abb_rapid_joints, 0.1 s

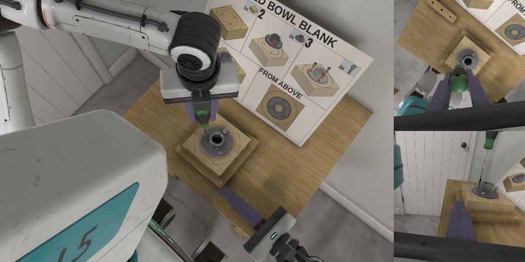R joints 38 74 -75 128 -20 28 -111, 307 -53 851, 9 98 -17, 100 -9 0, 0. L joints 143 22 -116 101 137 -83 109, 378 79 1030, 0 0 -100, 71 -70 0, 31. Torso joints 257. Base. Camera 196 -101 1641, 23 25 -94, 65 -76 -5
T_ROB_R: MoveAbsJ [38.0,73.9,-74.8,127.7,-19.5,27.8,-110.7], vmax, fine, tool0;
T_ROB_R: g_MoveTo 0.0;
T_ROB_L: MoveAbsJ [143.3,22.3,-115.9,100.7,137.4,-82.6,108.9], vmax, fine, tool0;
T_ROB_L: g_MoveTo 31.2;
Set_torso [257.0];
Set_base [0.0,0.0,0.0];

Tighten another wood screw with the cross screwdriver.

T_ROB_R: MoveAbsJ [38.1,73.8,-74.9,127.6,-19.6,27.8,-110.5], vmax, fine, tool0;
T_ROB_L: MoveAbsJ [140.9,23.3,-113.3,101.0,135.1,-83.8,99.7], vmax, fine, tool0;
T_ROB_L: g_MoveTo 0.0;
